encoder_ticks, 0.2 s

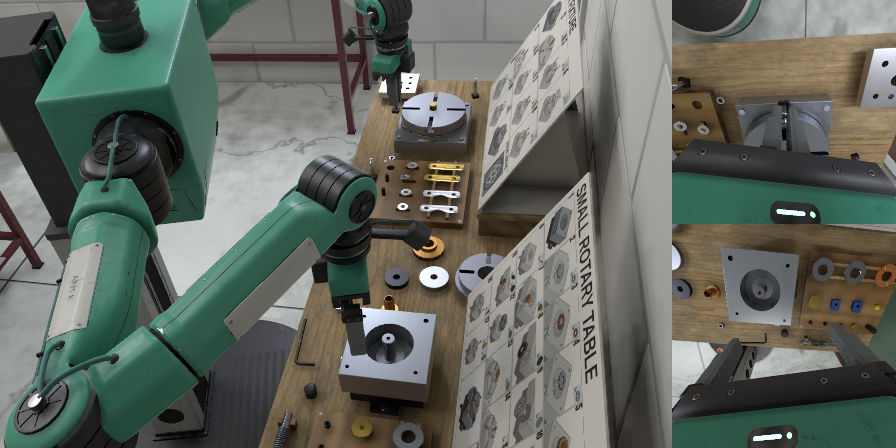R joints 88 89 -73 131 -80 101 -138, 377 -422 202, 0 0 -100, 0 -100 0, 110. L joints 87 59 -91 119 -93 87 -148, 498 268 90, -1 0 -100, 48 88 0, 7. Torso joints 630. Base. Camera 410 -1024 906, -5 74 -67, 99 -4 -12
3049,3066,1218,3535,1136,3201,480,110,3038,2714,1009,3399,990,3041,363,7,630,0,0,2048

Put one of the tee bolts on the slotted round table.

3049,3066,1218,3535,1136,3201,480,110,3036,2709,1010,3394,985,3036,356,0,630,0,0,2048
